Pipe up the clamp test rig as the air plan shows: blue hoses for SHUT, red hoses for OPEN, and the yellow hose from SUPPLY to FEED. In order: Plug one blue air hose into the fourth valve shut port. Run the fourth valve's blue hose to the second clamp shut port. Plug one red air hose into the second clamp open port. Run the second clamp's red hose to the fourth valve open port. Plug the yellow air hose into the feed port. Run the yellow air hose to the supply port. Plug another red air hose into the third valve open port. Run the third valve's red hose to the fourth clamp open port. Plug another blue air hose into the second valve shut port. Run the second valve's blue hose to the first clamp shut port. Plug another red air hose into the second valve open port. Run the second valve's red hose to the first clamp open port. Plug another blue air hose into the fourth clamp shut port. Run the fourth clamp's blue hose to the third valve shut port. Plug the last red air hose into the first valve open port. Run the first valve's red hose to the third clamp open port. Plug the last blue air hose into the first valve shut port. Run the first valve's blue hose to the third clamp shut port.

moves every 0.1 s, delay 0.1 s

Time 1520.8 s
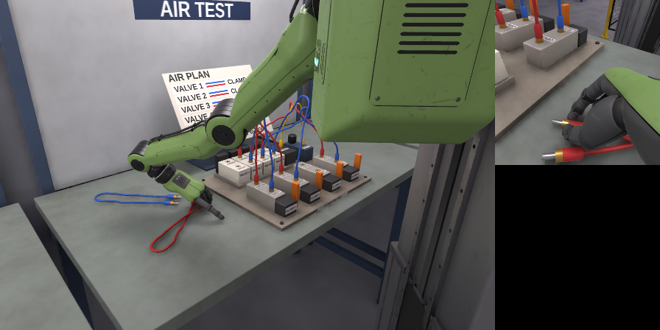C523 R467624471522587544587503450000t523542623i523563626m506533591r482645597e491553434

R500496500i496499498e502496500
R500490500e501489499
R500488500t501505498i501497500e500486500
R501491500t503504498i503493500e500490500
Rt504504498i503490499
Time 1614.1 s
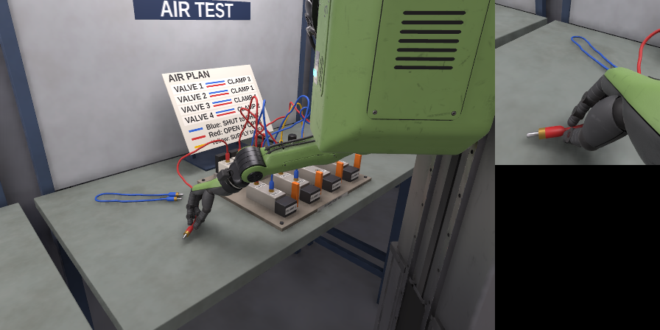C523 R468620438469591473428496569000t519536625i521557626m506533591r488587622e572560445

hold
R500500500
hold
hold
hold
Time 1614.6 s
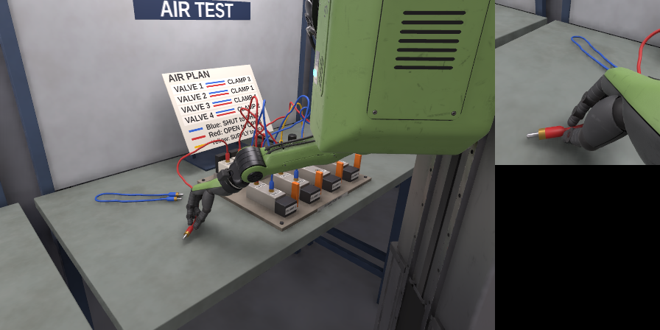C523 R468620438469591473428496569000t519536625i521557626m506533591r488587622e572560445

hold
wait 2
Rt501504499i500497500
hold
Ri500497499
hold
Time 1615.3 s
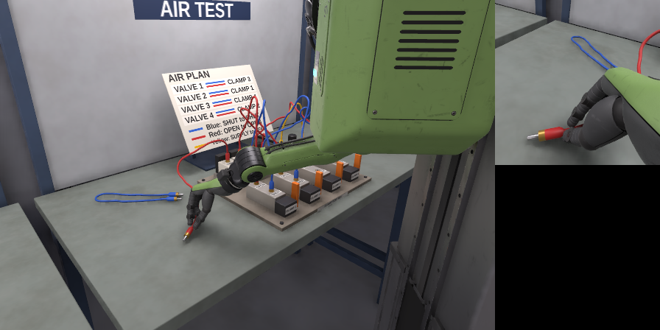C523 R468620438469591473428496569000t519537625i521557627m506533591r488587622e572560445

hold
hold
hold
hold
hold
